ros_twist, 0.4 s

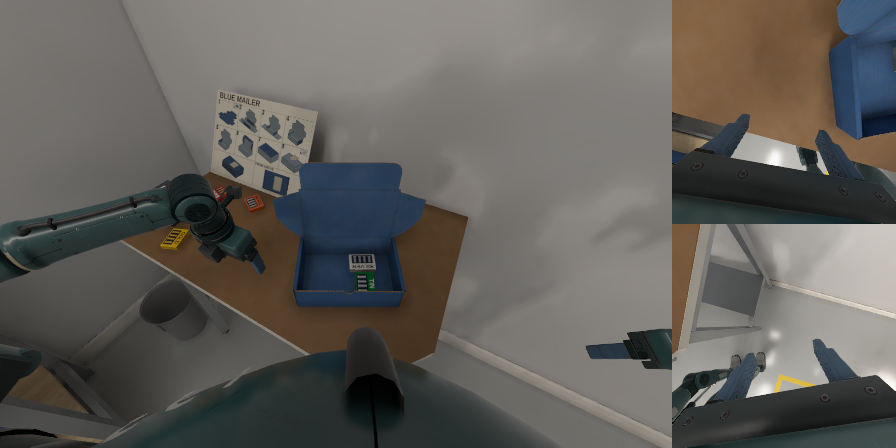R 301 -457 121, 27 3 -96, 10 -99 0, 78. L 422 253 115, 16 -4 -99, -32 -95 -1, 92. Base. Camera 110 8 574, 70 7 -71, 10 -99 0

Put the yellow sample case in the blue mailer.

right_twist: {linear: {x: 0.000, y: 0.000, z: 0.000}, angular: {x: 0.00, y: 0.00, z: 0.00}}
right_gripper: {position: 0.078}
left_twist: {linear: {x: -0.013, y: 0.039, z: -0.005}, angular: {x: -0.01, y: 0.02, z: -1.27}}
left_gripper: {position: 0.092}
cmd_vel: {linear: {x: 0.000, y: 0.000}, angular: {z: 0.000}}
